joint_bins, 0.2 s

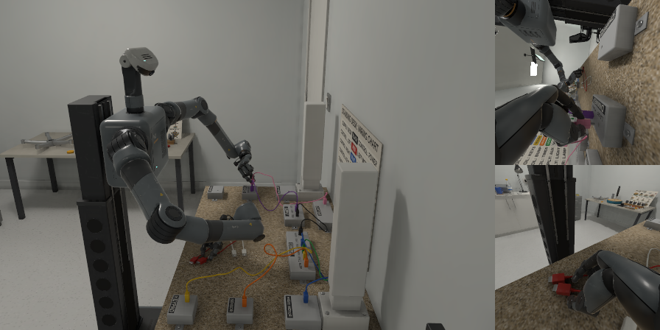R joints 34 50 -59 88 -86 95 105, 316 -164 22, -38 -37 -85, -58 81 -9, 13, tips 17 25 123, 25 67 125, 6 44 75, -13 40 66. L joints 56 83 -121 67 20 84 -17, 466 430 80, 56 -51 -65, 44 85 -29, 0, tips 17 -36 123, 25 -58 125, 6 -45 64, -14 -43 56. Torso joints 650. Base. Camera 497 -1399 808, -3 94 -34, 100 3 0

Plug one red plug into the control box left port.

127 128 127 126 127 127 126 37 128 128 128 128 128 128 128 128 128 128 128 128 118 119 131 116 139 141 122 0 128 128 128 128 128 128 128 128 128 128 128 128 128 128 128 128
